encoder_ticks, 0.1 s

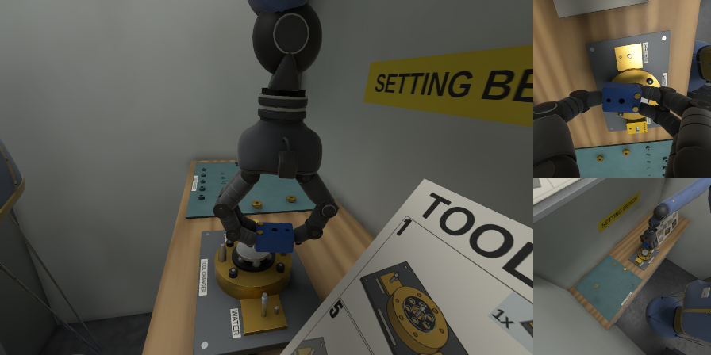R joints 135 62 -131 129 -77 14 2, 570 -395 111, 1 1 -100, -86 51 0, 51, tips 0 -38 165, 15 35 163, -15 35 163. Torso joints 617. Camera 394 -649 328, 49 79 -37, 86 -51 5
3582,2753,555,3519,1172,2211,2074,51,0,-38,165,15,35,163,-15,35,163,617

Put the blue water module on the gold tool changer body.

3614,2806,534,3538,1137,2202,1955,36,0,-29,161,15,30,161,-15,29,161,617
